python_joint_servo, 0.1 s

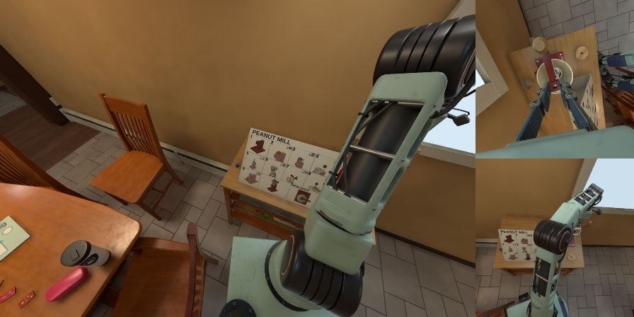R joints 18 39 -39 77 25 72 51, 452 -383 315, 0 0 -100, -94 33 0, 22. Torso joints 414. Base. Head 5 52. Camera -5 142 763, 61 5 -79, 9 -100 0
arm.servo_j([0.318, 0.685, -0.684, 1.341, 0.434, 1.263, 0.885])
arm.gripper.move(0.022)
torso.move(0.414)
base.move(0.000, 0.000, 0.000)
head.move(0.088, 0.907)

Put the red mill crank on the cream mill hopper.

arm.servo_j([0.315, 0.687, -0.682, 1.354, 0.435, 1.248, 0.883])
arm.gripper.move(0.012)
